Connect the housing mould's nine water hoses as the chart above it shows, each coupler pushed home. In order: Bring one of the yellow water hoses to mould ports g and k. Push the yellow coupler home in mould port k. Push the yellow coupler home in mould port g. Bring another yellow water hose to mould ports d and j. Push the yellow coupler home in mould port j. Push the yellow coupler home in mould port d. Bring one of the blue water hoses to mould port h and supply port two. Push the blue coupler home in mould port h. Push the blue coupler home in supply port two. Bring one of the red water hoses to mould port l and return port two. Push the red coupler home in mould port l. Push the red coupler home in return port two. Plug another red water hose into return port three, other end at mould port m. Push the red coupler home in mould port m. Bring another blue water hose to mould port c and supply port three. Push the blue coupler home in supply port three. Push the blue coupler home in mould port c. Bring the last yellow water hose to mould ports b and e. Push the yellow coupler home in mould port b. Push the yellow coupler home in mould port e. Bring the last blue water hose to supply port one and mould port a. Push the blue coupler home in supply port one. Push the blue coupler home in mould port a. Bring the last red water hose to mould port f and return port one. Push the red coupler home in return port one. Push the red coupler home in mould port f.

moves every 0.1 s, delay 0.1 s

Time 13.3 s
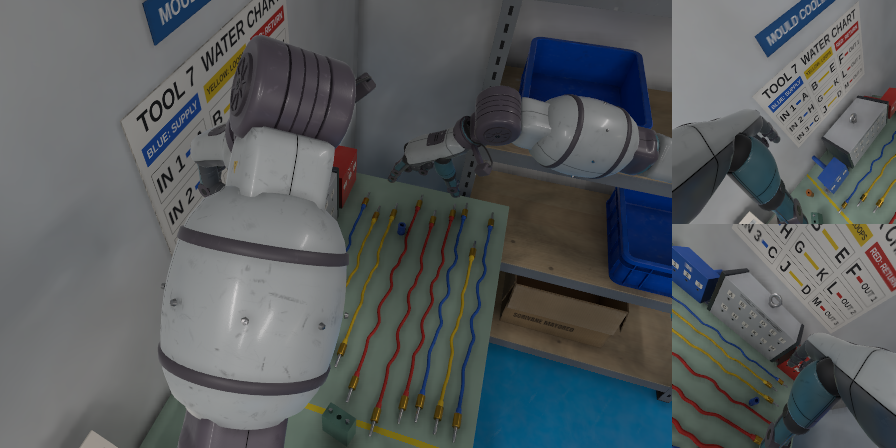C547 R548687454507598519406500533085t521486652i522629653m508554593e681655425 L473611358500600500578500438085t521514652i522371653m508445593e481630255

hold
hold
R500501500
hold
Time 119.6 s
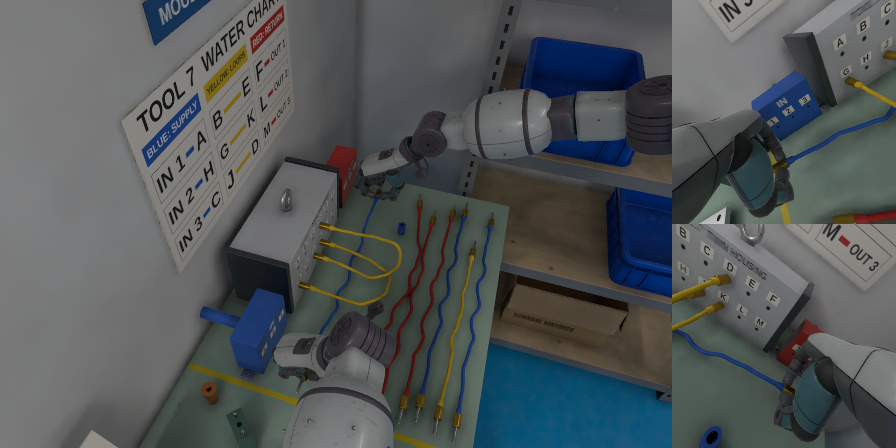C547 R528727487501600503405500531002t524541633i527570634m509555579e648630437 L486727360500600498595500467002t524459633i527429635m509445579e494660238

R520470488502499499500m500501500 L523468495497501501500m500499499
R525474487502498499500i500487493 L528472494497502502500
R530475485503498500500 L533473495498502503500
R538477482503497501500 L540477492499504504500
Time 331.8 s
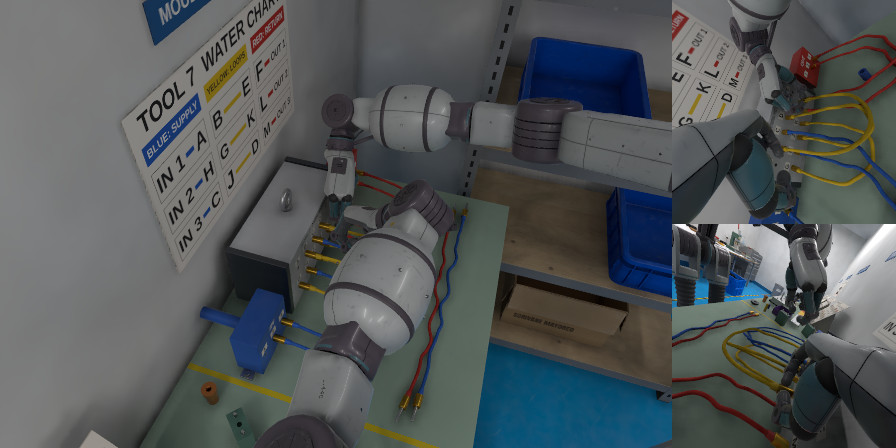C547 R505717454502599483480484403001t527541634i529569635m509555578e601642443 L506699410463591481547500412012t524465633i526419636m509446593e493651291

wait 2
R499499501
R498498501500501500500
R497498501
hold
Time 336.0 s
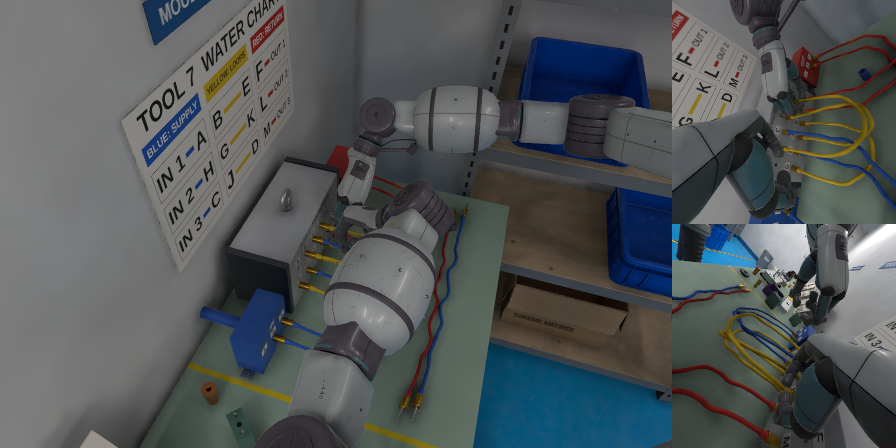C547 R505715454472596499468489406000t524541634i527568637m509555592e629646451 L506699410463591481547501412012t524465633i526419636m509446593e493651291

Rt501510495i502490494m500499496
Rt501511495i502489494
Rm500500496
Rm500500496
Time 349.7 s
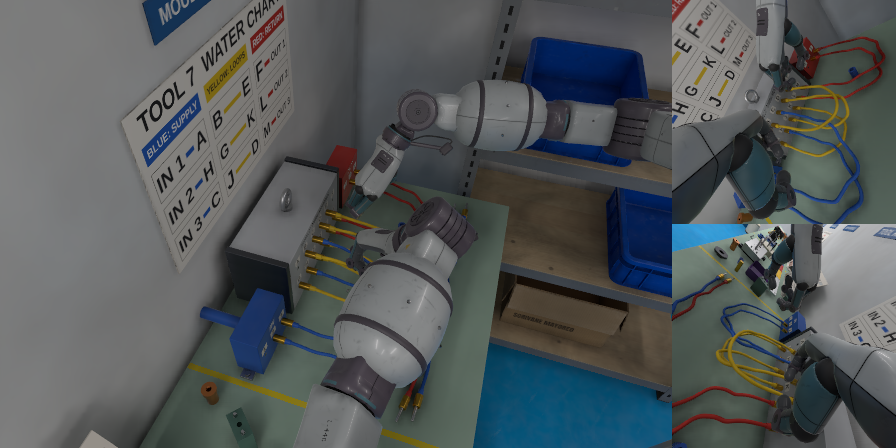C547 R516703452475595518443500418012t524535634i526582635m508554593e652650451 L516699394477595478558496419012t524465633i526419636m509446593e494657281

Re494530482 L500500500
Re492530480
Re490530479
Re488530478
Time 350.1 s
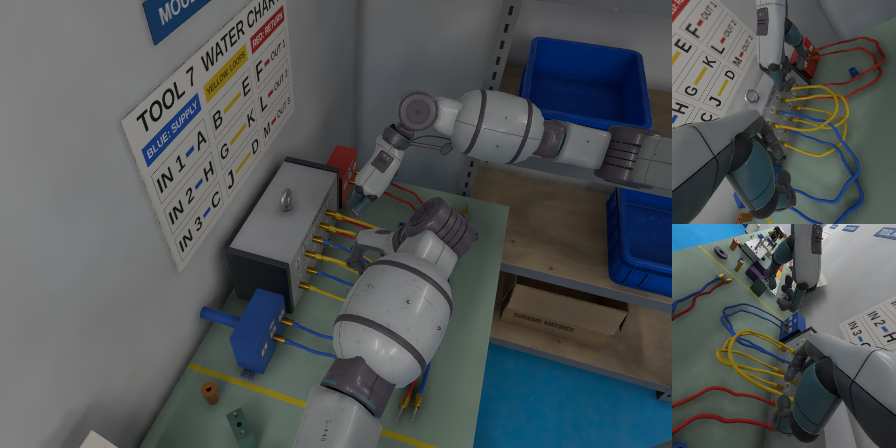C547 R516703453474595517443500418012t524535634i526582635m508554593e650662444 L516699394477595479558496419012t524465633i526419636m509446593e494657281

Re489527479
hold
hold
hold
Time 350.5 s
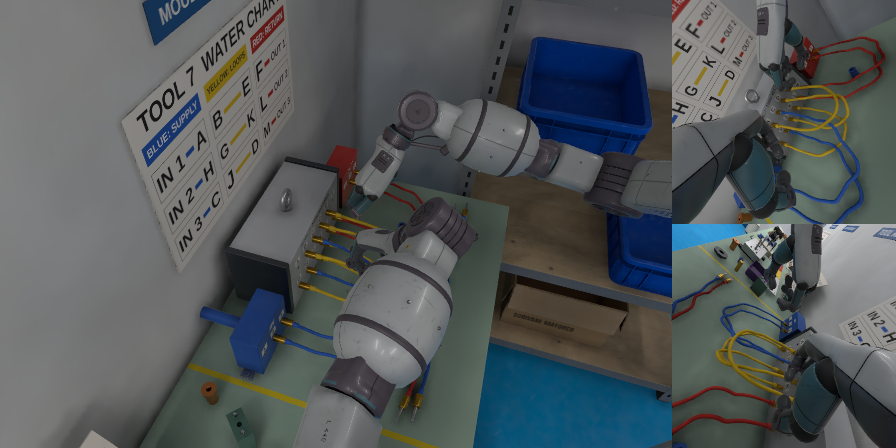C547 R516703452474595518443500418012t524535634i526581635m508554593e646672436 L516699394477595479558496419012t524465633i526419636m509446593e494656280

R501500500500501500500t500499500i500501500 L501500499t500501500
R507500503500504500500t500496500i499504500 L502500495500499499500t500504500i499496499
R515500506499507500500t500492500i499507500 L505501490500497498500t500508501i499493499
R526501510499512500500t500490500i499510500 L509502483500496497500t500510501i499490500
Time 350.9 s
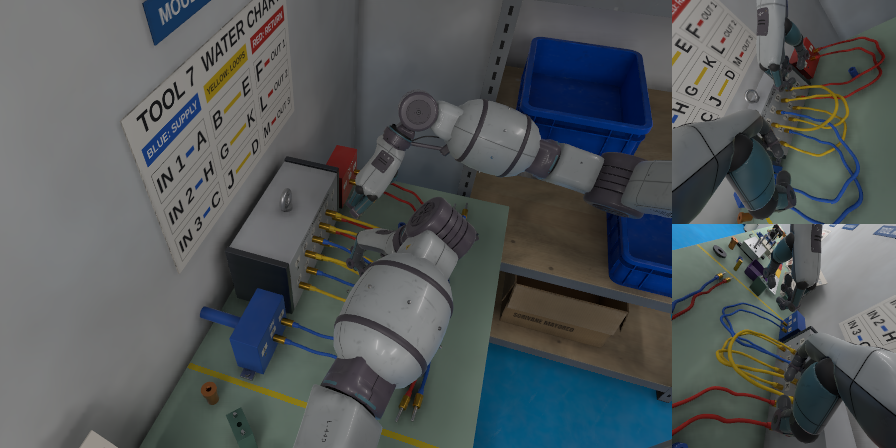C547 R518703453475595519440500420016t524533633i526584635m508554593e649672436 L517699393478595478559495419015t524467633i526417635m509446593e494657279

R535502513499516500500t498489506i498511505 L513502478500495496500t499511505i498489505
R539501515499518500500t496491508i497510509e545500495 L514503476500494495500t496510509i497490510e501508484
R538501515498518499500 L513505476500494495500
R538501515498518499500i499502504 L512504476500494495500t499503504
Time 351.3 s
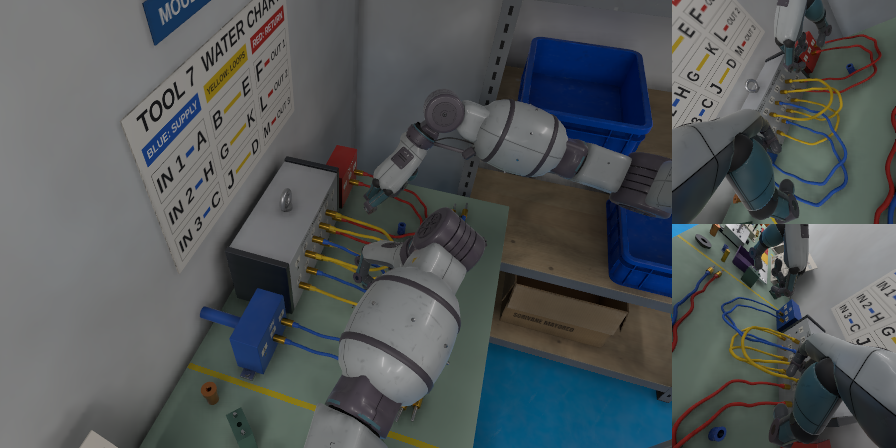C547 R529703458479595522426499433033t523521639i523596641m508554593e662672436 L522700386484596478563492423033t523478638i523404640m509446593e495660275

R539502516498519499500t499499502 L512504475500494495500t501501501
R539503516499519500500 L513504475500494495500t501501501
R539503516499519500500t502499501 L515503475500494495500t501501501
R539503516499519499500t502499501e537496489 L515504476500494495500e504508484
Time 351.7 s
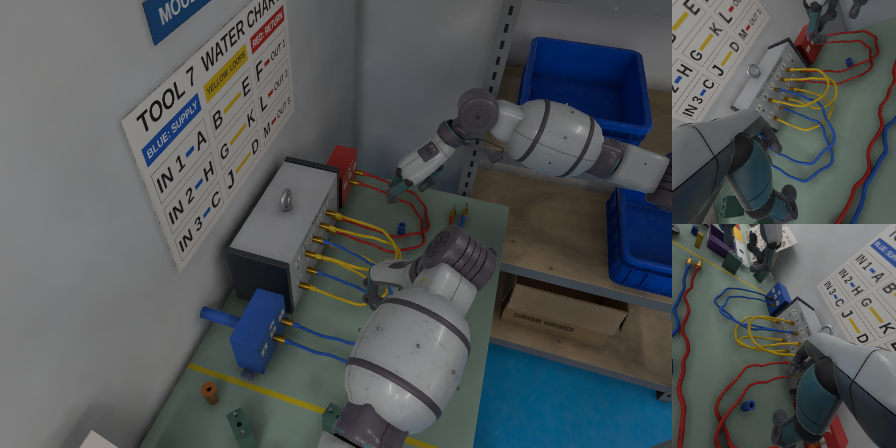C547 R545704465486596523411498455037t520519642i522598645m508554593e679670433 L527702376493597478569489428038t522482643i522402645m509446593e496664267

R538503515499519499500 L514504476500494495500
R538506515499519499500 L513507476499494495500
R538510515499519499500 L513510475499494494500
R539514515498519499500 L514514475500494495500
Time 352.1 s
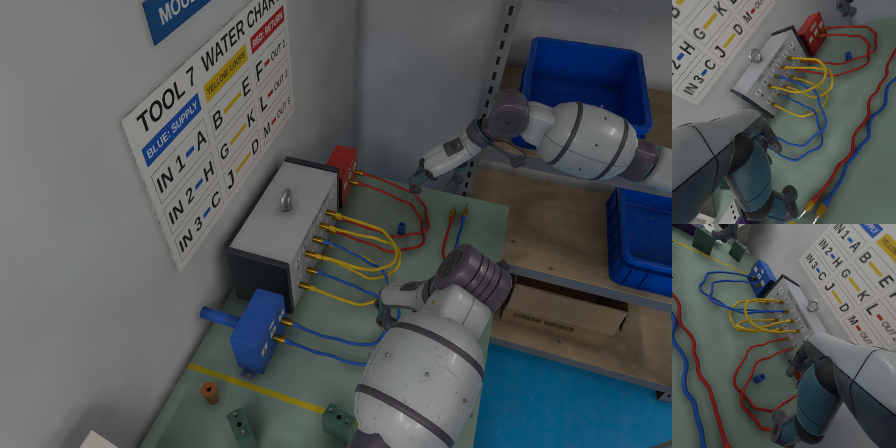C547 R563706472494597524401498483038t522518643i522598645m508554593e697668427 L534704365503598478574483435038t522483643i522402645m509446593e499669257

R539516513499519499500e526508476 L514517475500495495500
R540520514499519499500e523511473 L514521474500495495500
R539523514499518499500e520513471 L513523475500494495500
R536523515499518499500 L512523475500494495500
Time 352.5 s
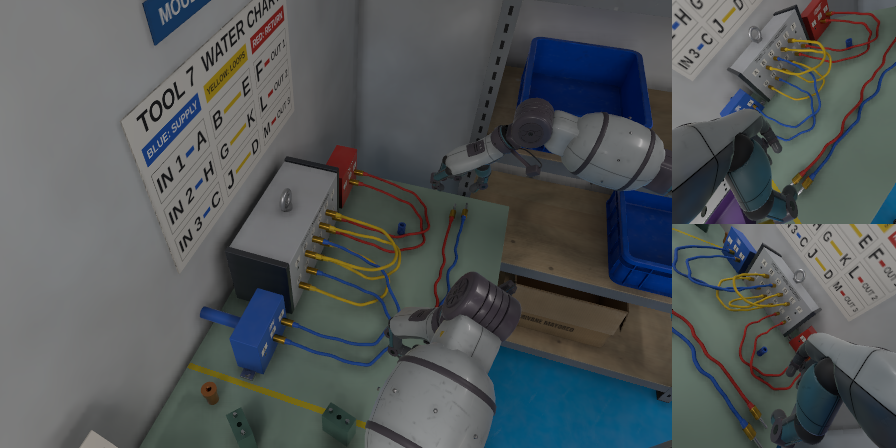C547 R577712477500597522400499507038t522518643i522598645m508554593e705670419 L539710356511597479577479440038t522483643i522402645m509446593e503673249

R532522514499516499500 L511522477500495495500
R525518511500513499500 L508519483500496496500e506504479
R517511507500509499500 L505513490e503502488
R508505503 L502506496500499499500
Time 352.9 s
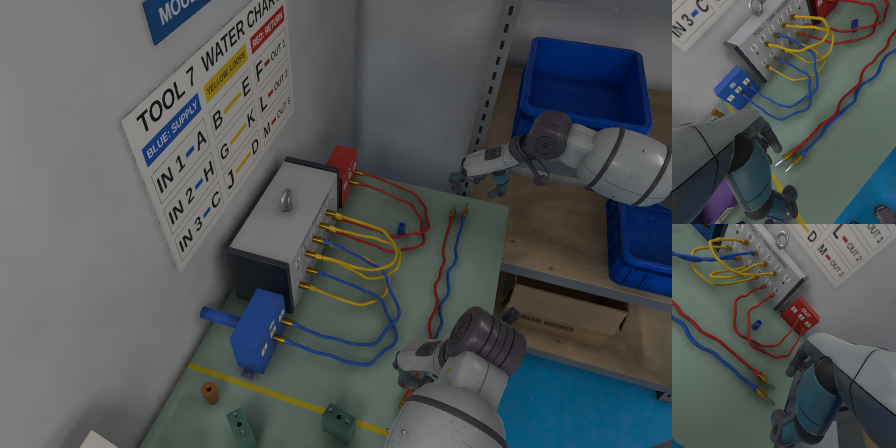C547 R591720483505598520404499529038t522518644i522598645m508554593e711675410 L544719347518596481580474446038t522483643i522402645m509446593e507676239

hold
hold
L500500500
hold
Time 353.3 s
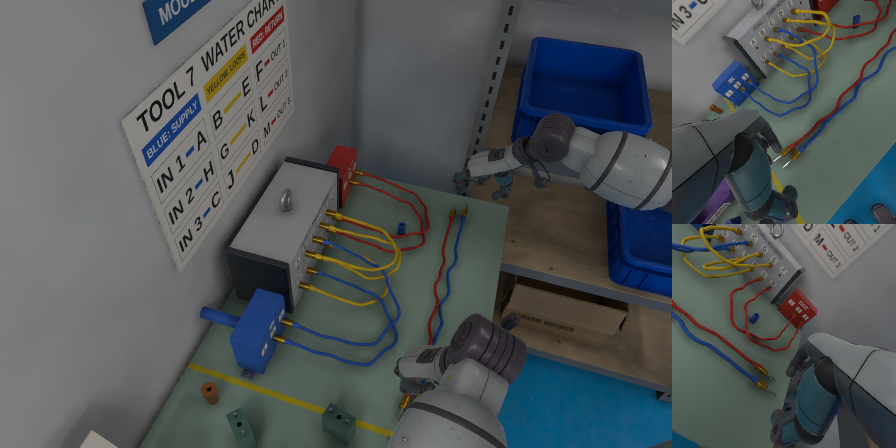C547 R593721484506598520405500532038t522518644i522598645m508554593e711676408 L545721346520596481580473446038t522483643i522402645m509446593e507677237

hold
hold
R500499500 L500499500
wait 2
R500500500
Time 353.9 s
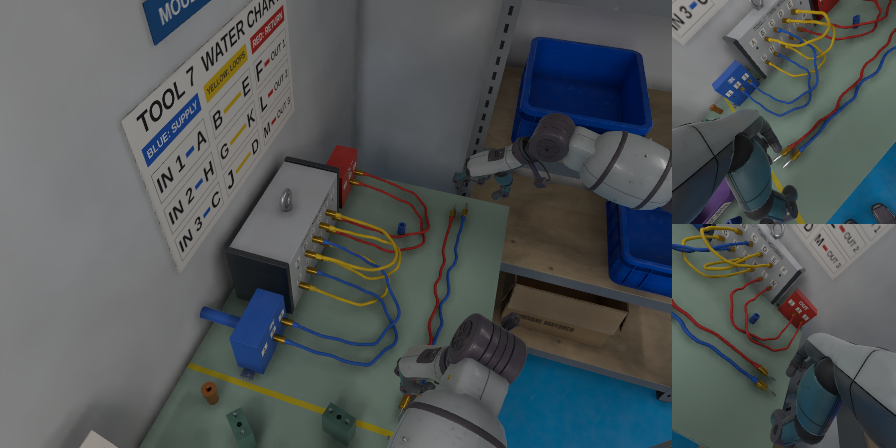C547 R593721483507598520405500532038t522518644i522598645m508554593e711676408 L545720346520596481580473446038t522483643i522402645m509446593e507677237

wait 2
R500505499497500501500 L502505503502498503500
R499511497494500502500 L504511505504495506500
R499517494491500503500 L507518507506493508500
R498520493490500504500 L506521508507491510500
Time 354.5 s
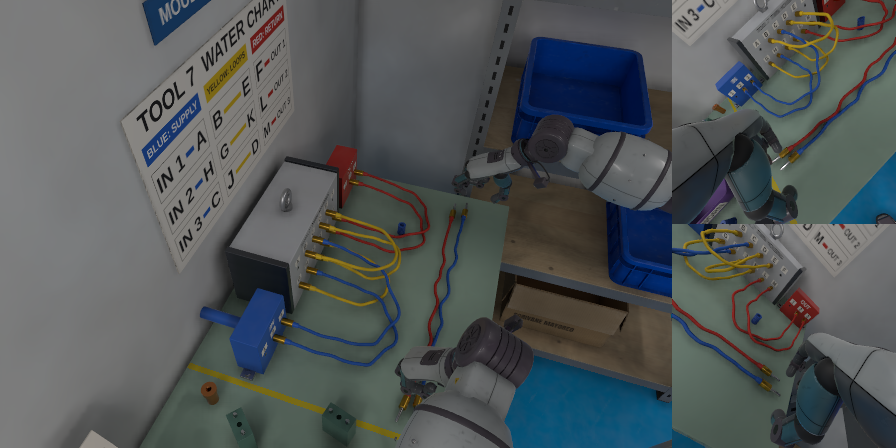C547 R593724482505599514405500532038t522518643i522598645m508554593e711676408 L546723347515598485583479449038t522483643i522402645m509446593e509678238

R498520493491499503500 L505521506506492509500
R499517495493499502500 L505517504505494508500e511511502
R499513497496500502500 L503514502505495506500e508507499
R499513498497500501500 L501513500505496505500e507506496
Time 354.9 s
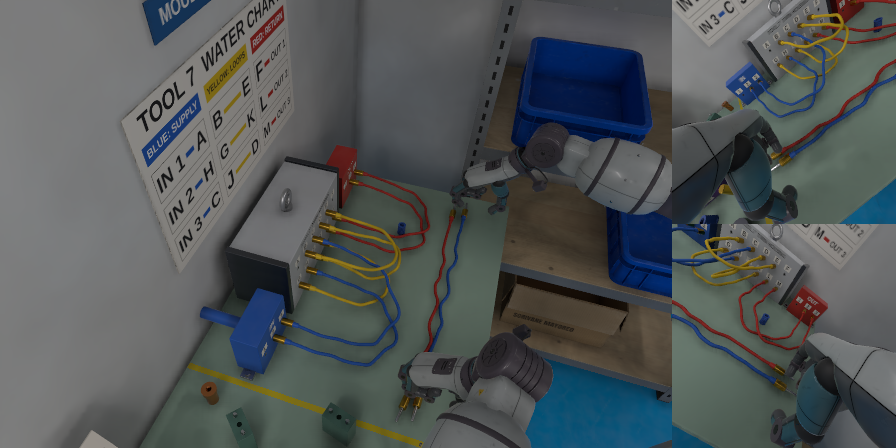C547 R592731479501600503405500531038t522518643i522598645m508554593e710677408 L547731350505600494590493457038t522483643i522402645m509446593e515684239

R500513499498500501500 L501512499504496503500e507505495
R501511501498500501500 L501509499504497503500
R503507500 L503505499
R505503499 L506503497501499501500
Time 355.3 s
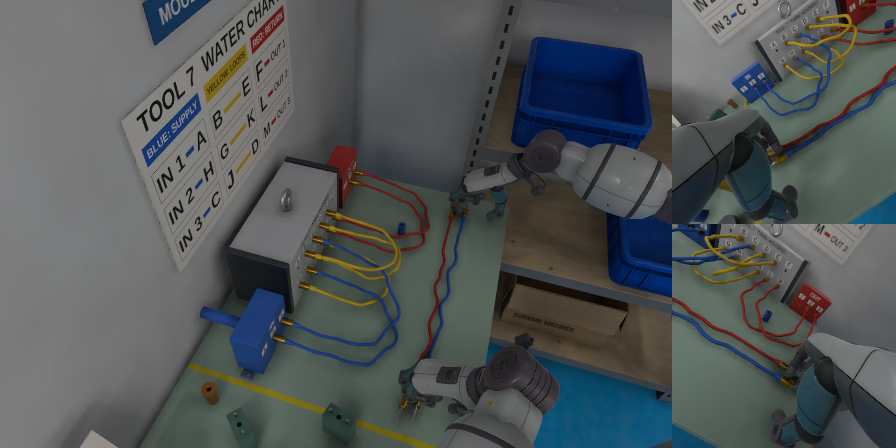C547 R592736479500600500405500532038t522518644i522598645m508554593e709679407 L547735350500600500592500461038t522483643i522402645m509446593e517686238

R506500498 L508500497
R505500499 L508500498
R502502500 L505503499
R499503501 L500505501
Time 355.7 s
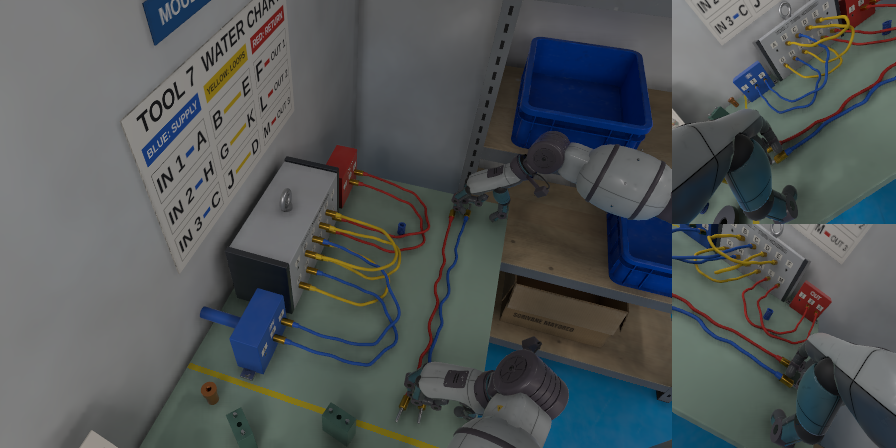C547 R594736479500600500405500532038t522518643i522598645m508554593e710679406 L550735349500600500592500462038t522483643i522402645m509446593e519688237

R497504501 L497507502
R497504501t501502497i501498497 L496507502t501498497
R498503500t502505492i502495492 L497505501t501495492
R499504500t502505492i502495492 L499504501t502495492
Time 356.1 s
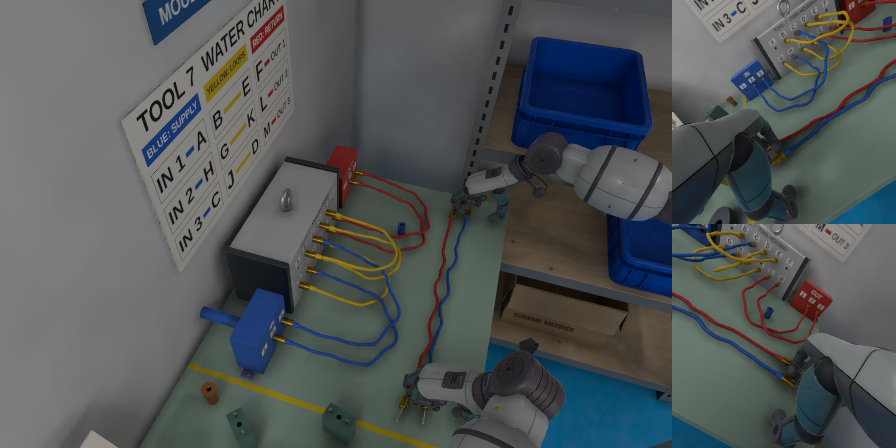C547 R593738479500600500405500532036t523519642i523597643m508554593e709679406 L549737350500600500592500462037t523481642i522403644m509446593e520688237

R500505500t501504493i501496494 L500506500t501495493
R500505501t501504497i501496498 L500508500t501496497
R500506501t500504498i500496499 L500509500t500496498
R500506501i501495500 L501510500
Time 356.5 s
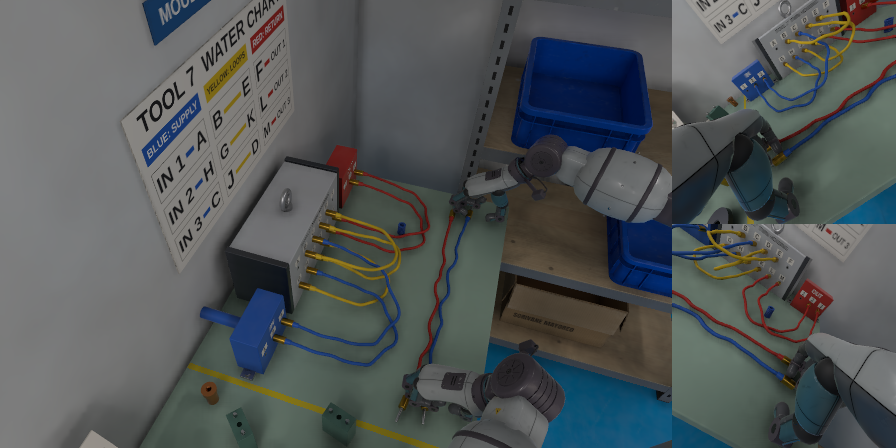C547 R593739479499600500405499532026t524525634i525589635m508554593e709680405 L549738350498600501592502462029t524474633i523404643m509446593e520688237

Ri501495500 L501510500
R499505501t500503500i500495500 L501510500
Rt500504500i500496500
Rt500504500i500496500 L501510500
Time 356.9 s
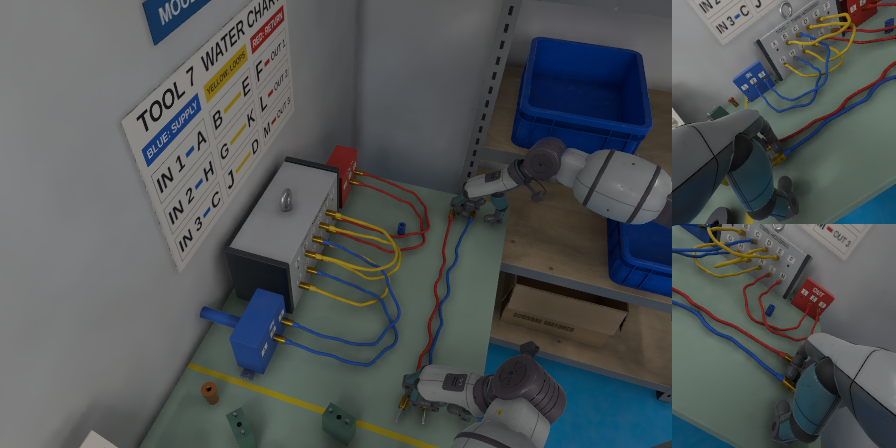C547 R593740479499600500405499532021t524528633i525584634m508554593e709680405 L549738350497600502593503462028t524473633i523404643m509446593e520688236

R500501500t500504500i500496501 Lt500503502i500499500
Rt500504500i500496501 Lt500499500i501505496m500500499
Ri500496501 Lt501495499i502509495m500500496
Rt500503500i500496501 L501508501t501492497i502512496
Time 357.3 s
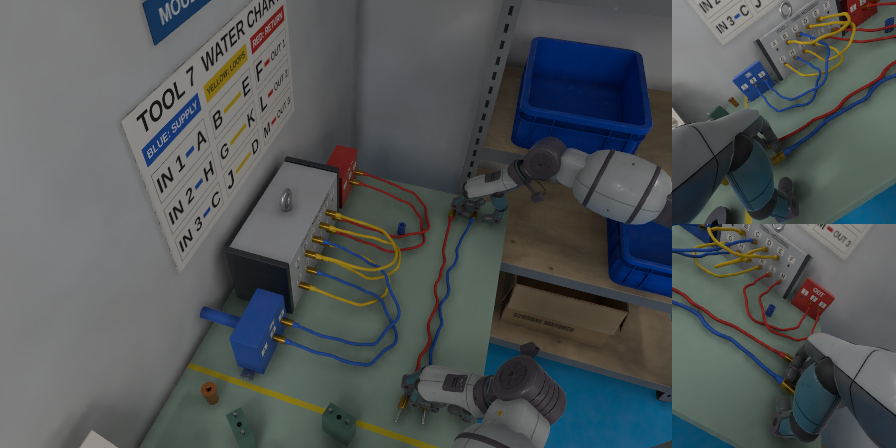C547 R593740479500600500405500532014t524533633i526580635m508554593e709680405 L549739350497600502592503462028t524474634i523404640m509446592e521688236

Rt500503500i500496501 Li501508498m500500496
Rt500503500i500496501 Lt500492499i501507496m500500496
R500501500t500504500i501495500 Lm500500496
Ri501495500 Lt500495500i501505497m500500496
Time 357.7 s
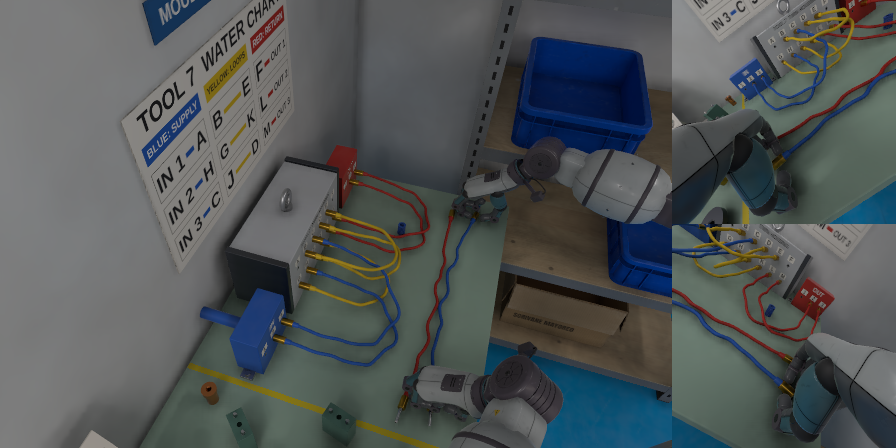C547 R593740479500600500405500532008t524536633i526576635m508554593e709680405 L549740350499600501592501462013t525465631i526416634m509446586e521689237

Rt500503500i501495500 Lt500496499i500503499m500500496
Rt500499500i499500500 L500500500i500503500m500500496e497497501
Rt500502499i500498499m500500499 Lt500497500i500503500m500500496
Rt501505497i501496497m501499496 Lt499505502i499498502m500500511
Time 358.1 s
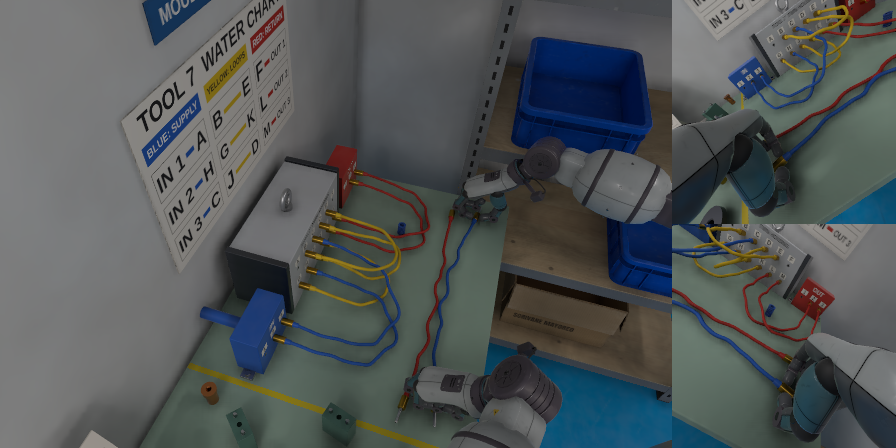C547 R593740479500600500405500532005t524538633i527573635m508554593e708680405 L549741350500600500592500462005t525459631i526421633m509446581e520688237

Rt501507497i501494497 Lt500502502i500501502
Rm500500496 Lt500499502i500503502
Rt501507498i501494498m500500496 Lt500497501
Ri501494498m500500496 Lt500496501i501504501
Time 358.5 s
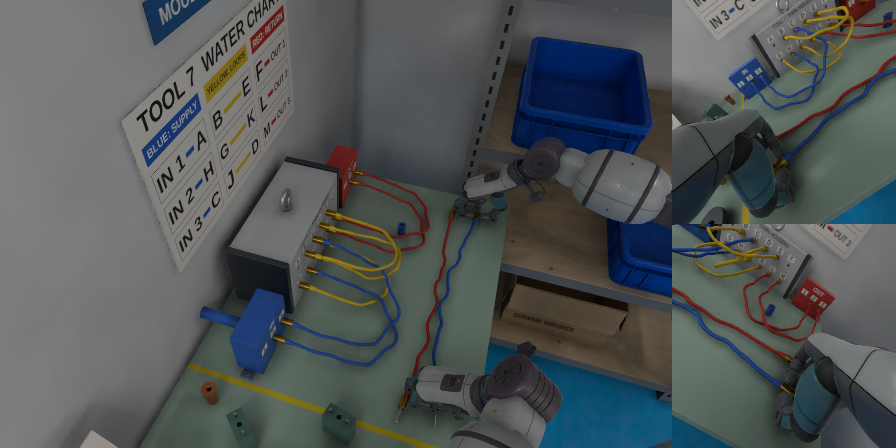C547 R593740479500600500405500532002t524540632i527571634m509554588e708680405 L549740350500600500592500462006t524460633i526422635m509446593e520688237

R501499500t501507498m500500496 L501500499t500496500i501504500
R501496500t501508497i501493497m500500496 L501498499t500500499i500501500
R500493500m500500496 L501494500t500498498i500503498m500500498
R500490500 L501490500t501495497i501505497m500501496
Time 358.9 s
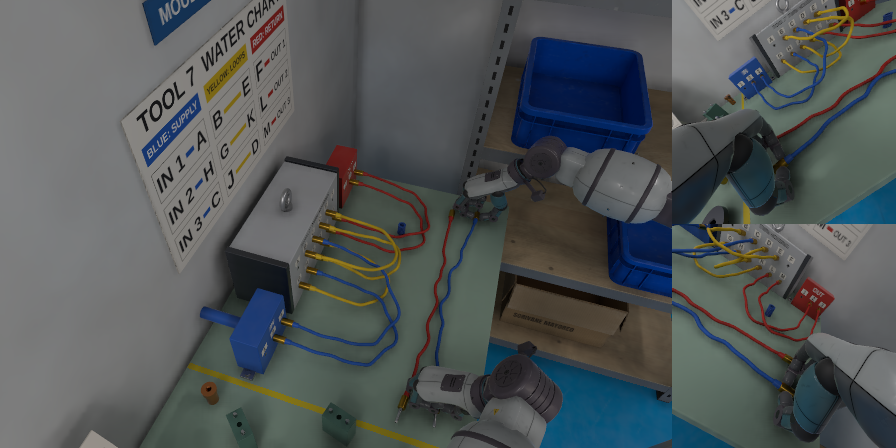C547 R593739479500600500405500532002t524540633i527571635m509554583e709680405 L549740350500600500592500462003t524459633i527424635m509446593e520688237

R500489500m500501497 L501487500t501494497i501506497
R501489499 L500487500t501493498i501506498m500500496
R501493499 L500492500m500500496
Rm500501499 Lt501494498i501506498m500500496
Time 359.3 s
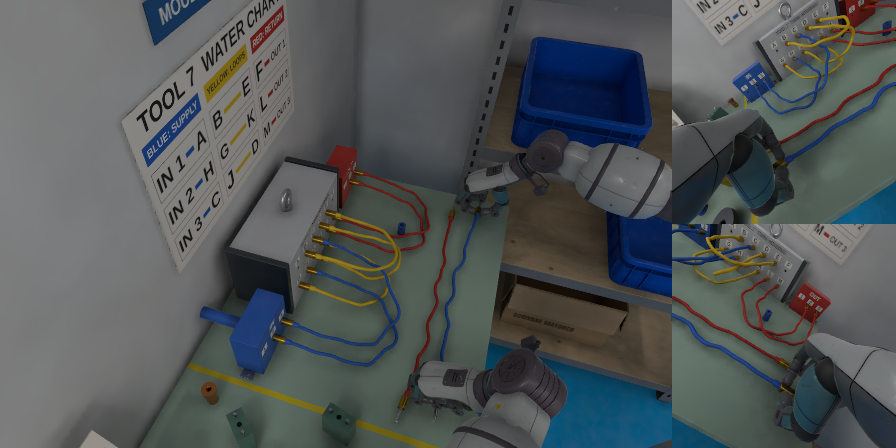C547 R593735479500600500405500532002t524540633i527571635m509555580e710678406 L549735350500600500592500462001t524457632i527426634m509446588e520688237

R500500500 Lt501494498m500500496
Lt501493497i501507497m500500496
hold
Lm500500496
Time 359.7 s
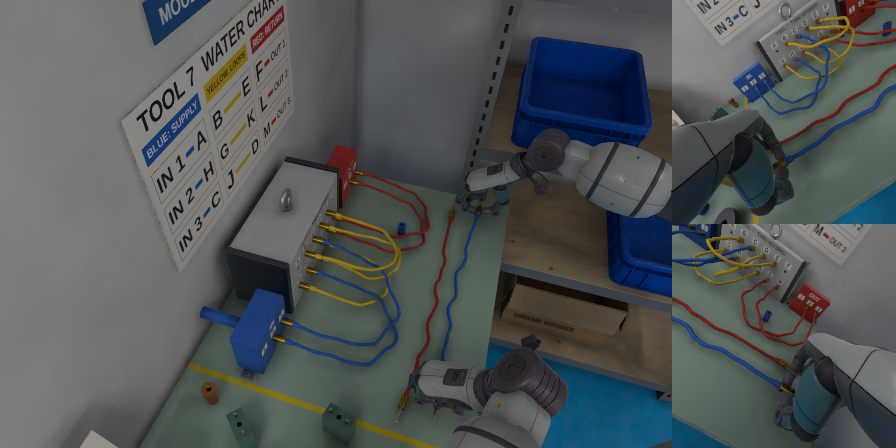C547 R593735479500600500405500532002t524540633i527571635m509555579e710678407 L549735350500600500592500462000t524457633i527426635m509446583e519688237

hold
hold
R500493499t502509497i502492497 L500492500498502498500t502492497i502508497m500498499
R499485498501500499500t502514494i502488494 L500484501496505496500t502487494i502512494e489493507
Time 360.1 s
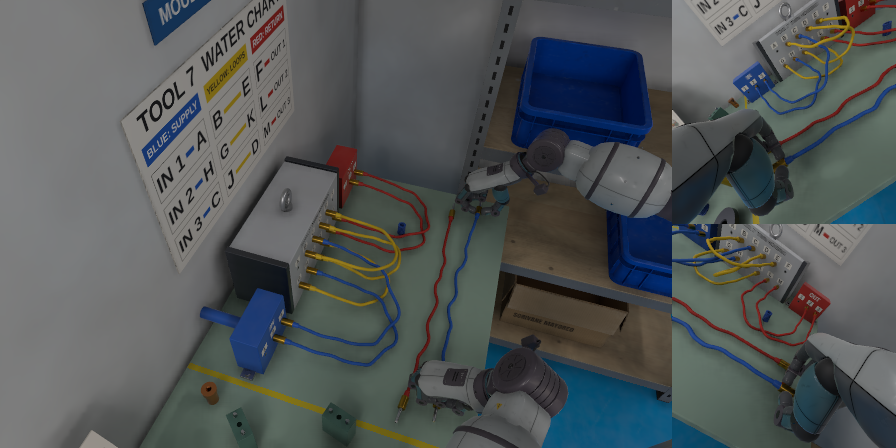C547 R593735479500600500405500532002t524540633i527571635m509555579e710678407 L550735350500600500592500462000t524457633i527426635m509446579e519688238

R498478497502500499500i502487494 L500477503495507494500i502513494e485490511
R499478496502500499500t503515493i502486493e503497501 L500477504494508493500t502486494e486490513
R499475496502500499500 L499474505493508493500t503486494e487490513
R498474496502500499500 L498474504493508493500e487489513
